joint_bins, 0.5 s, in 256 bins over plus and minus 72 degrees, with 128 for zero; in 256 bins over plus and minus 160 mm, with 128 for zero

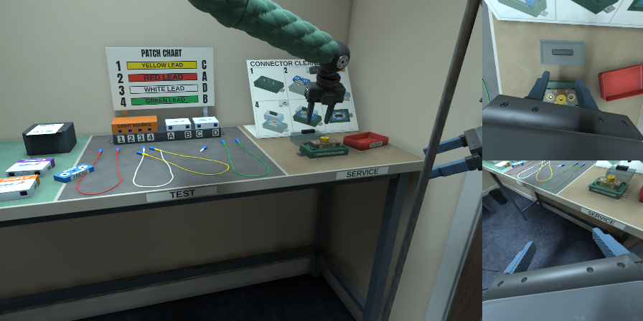R joints -23 6 2 125 55 -66 116, 498 -138 97, 49 71 -51, 84 -53 8, 110. L joints 72 19 -101 78 56 -65 -110, 881 -11 97, 32 3 -95, 0 -100 -3, 50. Torso joints 945. Base. Camera -96 322 341, 93 -8 -36, -8 -100 1

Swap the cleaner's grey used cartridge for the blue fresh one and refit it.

128 128 128 128 128 128 128 255 127 127 129 125 155 120 99 96 128 128 128 128
